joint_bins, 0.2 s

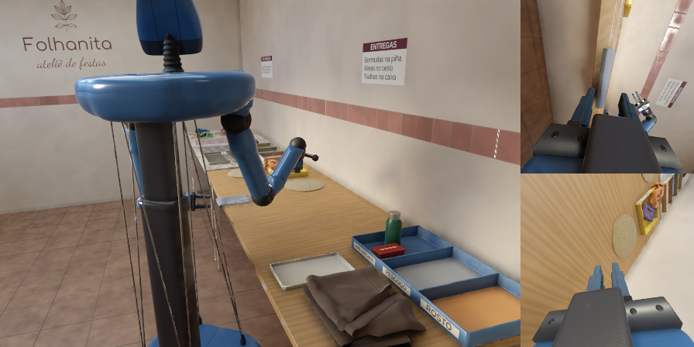R joints 20 16 111 24 -89 -117, 619 -317 208, 68 18 -71, 68 18 71, 18. L joints 22 5 66 88 -77 -19, 537 170 17, 56 -82 -11, 6 -10 99, 46. Torso joints 675. Base. Camera -1184 -750 720, 91 32 -28, 32 -95 -4

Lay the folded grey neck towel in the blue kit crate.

128 128 128 128 128 128 50 129 135 106 140 124 111 124 128 128 128 128
